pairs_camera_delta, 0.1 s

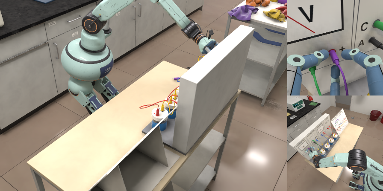R 394 -184 1507, 56 69 -46, -76 65 5, 28, tips 0 -22 147, 19 11 147, -19 11 146. Base. Camera 984, 2 -79 -61

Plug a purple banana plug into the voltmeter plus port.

position x=-9 y=-21 z=+3 rotation rx=+0.9 ry=-0.6 rz=-0.5 grip=+1 thumb thumb_x=+0 thumb_y=+0 thumb_z=+0 index index_x=+0 index_y=+0 index_z=+0 middle middle_x=+0 middle_y=+0 middle_z=+0
